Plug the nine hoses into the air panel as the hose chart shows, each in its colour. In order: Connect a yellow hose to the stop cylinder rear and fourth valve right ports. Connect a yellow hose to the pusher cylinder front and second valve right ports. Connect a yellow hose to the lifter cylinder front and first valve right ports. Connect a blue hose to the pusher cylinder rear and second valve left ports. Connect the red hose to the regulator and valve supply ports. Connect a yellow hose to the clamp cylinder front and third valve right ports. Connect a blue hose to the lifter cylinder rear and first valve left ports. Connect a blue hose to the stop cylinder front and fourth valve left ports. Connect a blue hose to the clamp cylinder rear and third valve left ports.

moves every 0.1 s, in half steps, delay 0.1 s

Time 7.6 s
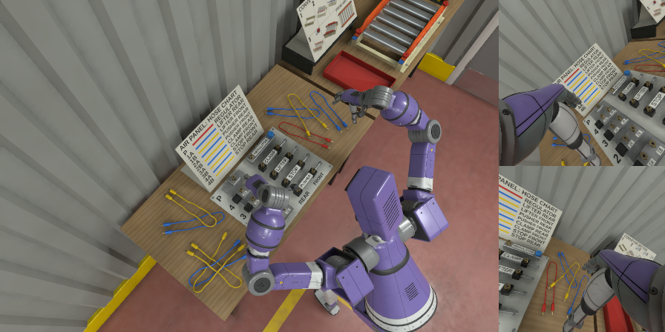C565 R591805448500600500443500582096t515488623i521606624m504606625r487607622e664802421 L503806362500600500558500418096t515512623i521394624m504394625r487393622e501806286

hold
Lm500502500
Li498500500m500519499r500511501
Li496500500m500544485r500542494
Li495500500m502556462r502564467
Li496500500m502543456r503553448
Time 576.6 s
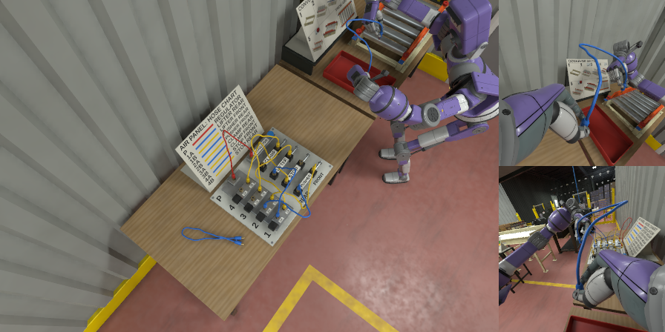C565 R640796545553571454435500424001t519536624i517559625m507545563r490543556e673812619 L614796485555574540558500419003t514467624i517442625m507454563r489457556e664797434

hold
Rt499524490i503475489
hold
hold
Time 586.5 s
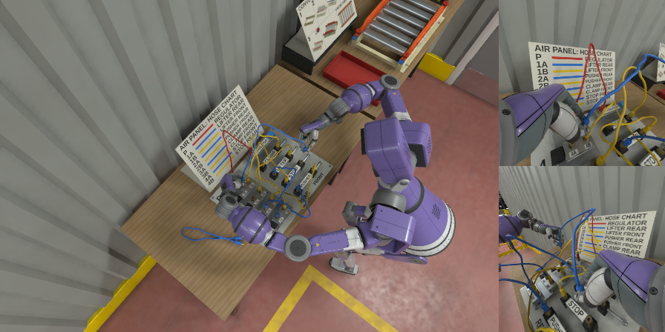C565 R554844426481571433402494521002t515535624i516558624m507545563r490543556e648827494 L484844389555572541566492426002t515465623i516441625m507454563r489457556e535818312

R501560498499510502500 L488562505t504471486i506529485e501520507
R500554500t503526489i504477489 L495554502500498500500t503479492i504522491m500500499r500499499
R500550500 L499550502t502487496i502514495
R499534502 L500534500
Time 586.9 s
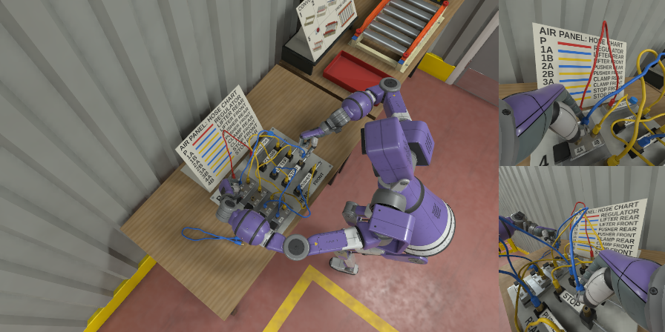C565 R554856426476571434404493527002t515535624i517558625m507545563r490543556e651831493 L482856390554572543569491428002t516465624i516441625m507454562r489457555e535823314

R500524500 L500524500
R500512500 L500510500m500500501
Rt505525490i501476489
hold
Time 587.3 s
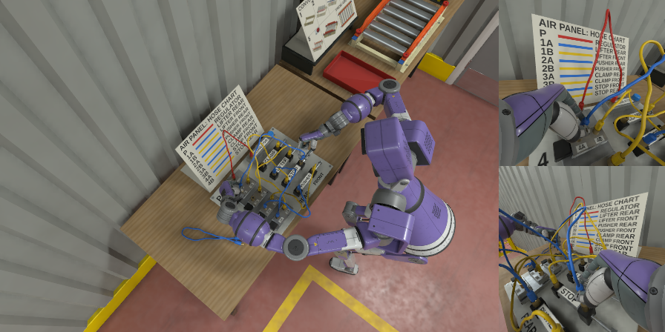C565 R554861426476571434404493527001t514535624i519558625m507545563r490543556e652834492 L482861390554572543569491428003t516466624i516441625m507454562r489456555e536826314

hold
hold
hold
hold
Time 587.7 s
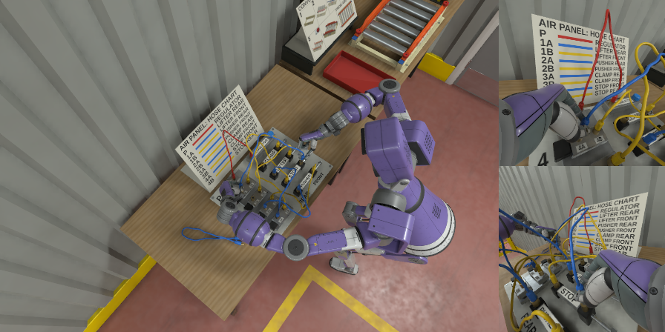C565 R554861426476571434404493527001t516535624i517559625m507545563r490543556e652833492 L482861390554572543569491428003t516466624i516441625m507454563r489456555e536826314

hold
hold
hold
hold
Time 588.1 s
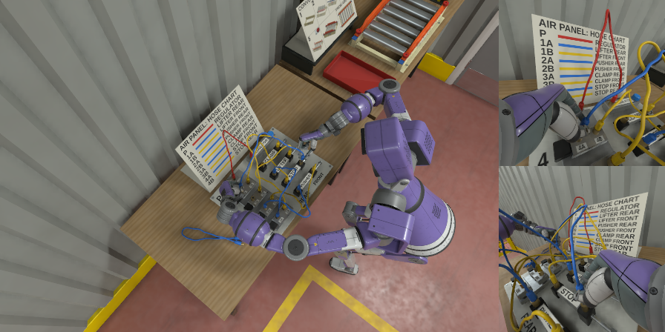C565 R554861426476571434404493527001t517535624i517559625m507545563r490543556e652833492 L482861390554572543569491428003t516466624i516441625m507454563r489456555e536826314

hold
hold
hold
hold
